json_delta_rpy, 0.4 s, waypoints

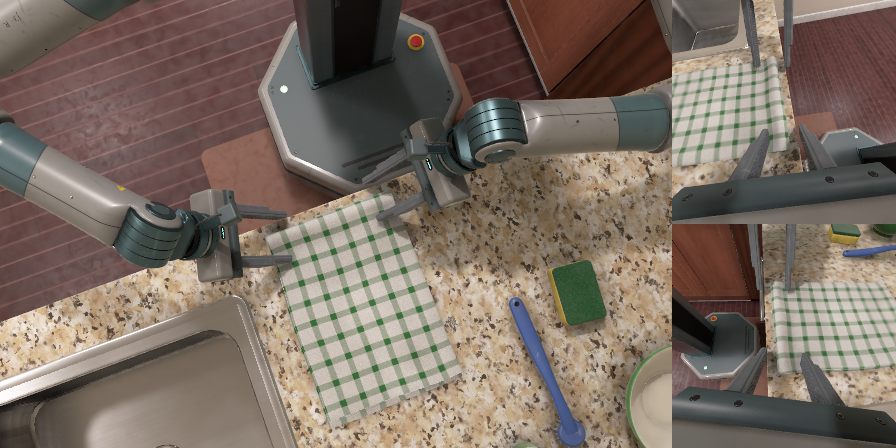R 398 -317 20, 13 56 -82, 98 -22 1, 62. L 391 -140 19, 0 -58 -82, -100 1 -1, 54. Camera 525 -261 1003, -12 4 -99, 35 94 0

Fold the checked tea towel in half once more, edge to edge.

{"right": {"position": {"x": 4.8, "y": -0.6, "z": -3.0}, "rotation": {"roll": -0.2, "pitch": 0.5, "yaw": 0.3}, "grip": 0.25}, "left": {"position": {"x": 4.4, "y": -1.1, "z": -2.6}, "rotation": {"roll": 0.2, "pitch": 0.5, "yaw": 0.0}, "grip": 0.21}}
